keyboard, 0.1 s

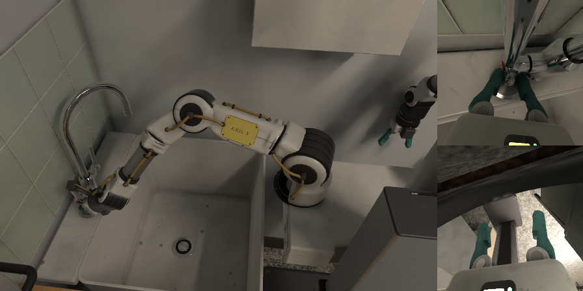R 595 781 766, 0 100 0, 99 0 -11, 72. L -387 830 551, -64 70 32, 45 0 89, 19. Camera 1718, 0 72 69, 100 -1 0

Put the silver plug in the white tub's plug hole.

L> d3 r2 s1 x18
